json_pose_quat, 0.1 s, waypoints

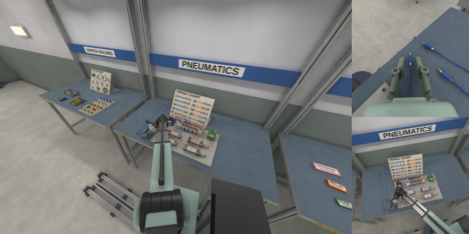R 444 -526 36, 68 45 -58, 56 -83 0, 25. Base. Camera -22 88 852, 20 -74 -65, -96 -27 0
{"arm": {"position": [0.444, -0.526, 0.036], "rotation": [0.132, -0.851, -0.259, -0.438], "gripper": 0.025}, "base": [0.000, 0.000, 0.000]}

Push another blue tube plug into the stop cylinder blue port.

{"arm": {"position": [0.457, -0.518, 0.016], "rotation": [0.130, -0.851, -0.253, -0.441]}}
